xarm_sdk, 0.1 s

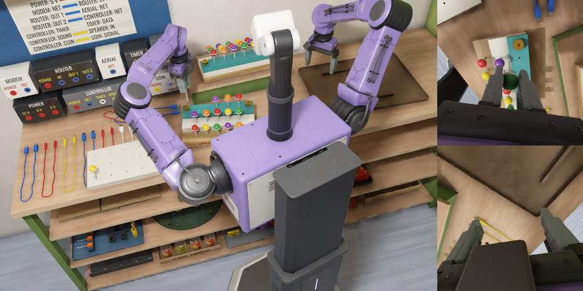R 441 -440 171, 0 0 -100, -90 -44 0, 94. L 567 69 212, 0 -1 -100, 68 -73 1, 24. Base. Camera -591 426 1159, 64 -25 -73, -46 -89 -9
right.set_servo_cartesian([440.6, -439.5, 170.8, -179.9, 0.2, -64.2])
right.set_gripper_position(848)
left.set_servo_cartesian([567.5, 68.9, 211.7, 179.4, 0.5, 43.0])
left.set_gripper_position(220)
base.move(0.0, 0.0, 0.0)

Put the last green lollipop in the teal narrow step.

right.set_servo_cartesian([440.8, -439.5, 170.8, -179.9, 0.2, -64.3])
right.set_gripper_position(850)
left.set_servo_cartesian([561.0, 8.3, 191.9, 178.6, 1.1, 42.5])
left.set_gripper_position(168)
